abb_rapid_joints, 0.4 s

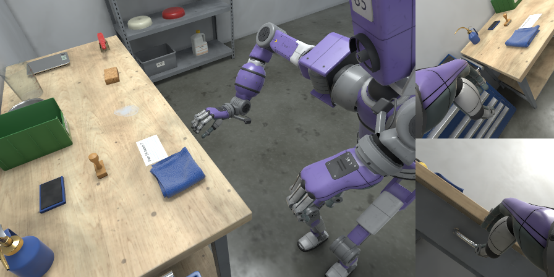R joints 97 100 -117 111 81 59 -10, 441 -423 83, 86 11 -49, 48 13 87, 38, tips 15 21 124, 21 74 126, 4 73 125, -13 74 122. L joints 151 56 -78 122 95 -83 46, 450 126 326, 0 0 -100, -91 42 0, 38, tips 15 -20 124, 21 -73 125, 4 -73 125, -12 -74 122. Torso joints 299. Camera 715 290 767, -28 -67 -69, -88 47 -10
T_ROB_R: MoveAbsJ [97.0,100.4,-116.8,111.2,81.0,59.3,-10.4], vmax, fine, tool0;
T_ROB_R: g_MoveTo 38.0;
T_ROB_R: Set_thumb [15.1,20.5,124.2];
T_ROB_R: Set_index [20.8,73.6,125.7];
T_ROB_R: Set_middle [3.8,73.5,125.0];
T_ROB_R: Set_ring [-12.7,73.6,121.5];
T_ROB_L: MoveAbsJ [151.1,55.7,-78.3,122.3,95.1,-83.3,45.6], vmax, fine, tool0;
T_ROB_L: g_MoveTo 38.4;
T_ROB_L: Set_thumb [14.7,-19.9,124.2];
T_ROB_L: Set_index [20.8,-73.3,125.3];
T_ROB_L: Set_middle [3.8,-73.4,125.3];
T_ROB_L: Set_ring [-12.5,-73.8,121.7];
Set_torso [299.5];

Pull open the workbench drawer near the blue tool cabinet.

T_ROB_R: MoveAbsJ [95.6,92.9,-120.9,104.5,84.4,71.2,-8.4], vmax, fine, tool0;
T_ROB_R: g_MoveTo 38.2;
T_ROB_R: Set_thumb [15.3,20.8,124.3];
T_ROB_R: Set_index [20.8,73.7,125.3];
T_ROB_R: Set_ring [-12.7,73.6,121.6];
T_ROB_L: g_MoveTo 38.3;
T_ROB_L: Set_index [20.8,-73.1,125.9];
T_ROB_L: Set_middle [3.8,-72.9,125.3];
T_ROB_L: Set_ring [-12.5,-73.5,121.9];
